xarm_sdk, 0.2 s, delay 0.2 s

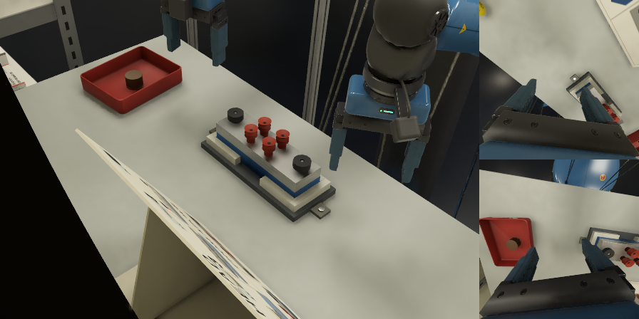R 415 -198 127, 0 0 -100, -28 96 0, 85. L 429 191 127, 0 -1 -100, 56 -83 1, 86. Base. Camera 920 455 608, -51 -54 -67, -73 68 1
right.set_servo_cartesian([415.2, -198.2, 126.8, 179.8, 0.0, -163.5])
right.set_gripper_position(768)
left.set_servo_cartesian([428.9, 191.2, 126.8, 179.4, 0.5, 34.2])
left.set_gripper_position(773)
base.move(0.0, 0.0, 0.0)

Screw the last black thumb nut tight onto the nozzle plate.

right.set_servo_cartesian([415.2, -198.1, 126.8, 179.8, 0.0, -163.5])
left.set_servo_cartesian([424.1, 220.5, 128.4, 179.7, 0.1, 34.2])
left.set_gripper_position(828)
